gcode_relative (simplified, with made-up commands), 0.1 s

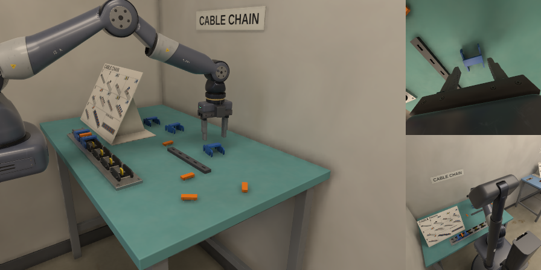R 684 -144 69, -1 1 -100, 98 -19 -1, 66. Base. Camera 64 -901 414, 57 75 -33, 80 -60 1

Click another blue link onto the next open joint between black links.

G91 G1 X-0.4 Y0.4 Z-3.6
